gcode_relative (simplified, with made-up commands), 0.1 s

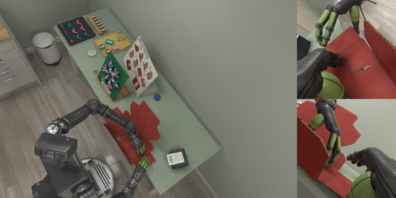R 437 -199 869, 69 34 -64, 58 28 77, 96, tips 15 -12 123, 21 106 124, 4 107 125, -13 107 122, -29 105 102. L 460 -77 868, 1 1 -100, -2 100 1, 96, tips 15 12 123, 21 -105 125, 5 -105 126, -12 -107 122, -28 -103 103. Base. Camera 171 -390 2444, 34 33 -88, 82 -57 10

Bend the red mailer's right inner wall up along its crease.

T1 G91 G1 X-0.2 Y0.0 Z1.8
